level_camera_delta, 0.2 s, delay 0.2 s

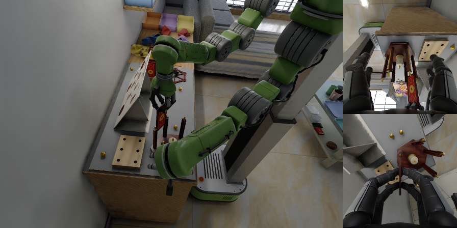R 6 546 538, -1 100 1, 84 1 -55, 0, tips 19 -5 146, 18 8 146, -18 7 146, -18 -6 145. L 49 610 314, 4 91 42, -99 0 11, 126, tips 18 74 147, 18 -74 147, -18 -74 147, -18 74 147. Base. Camera 1645, 6 74 67, 100 -8 0

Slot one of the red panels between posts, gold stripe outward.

R500511500500500500500t500532478i500456465m500459467r500541467 L500500500t500500500i500500500m500500500r500500500 B500500500
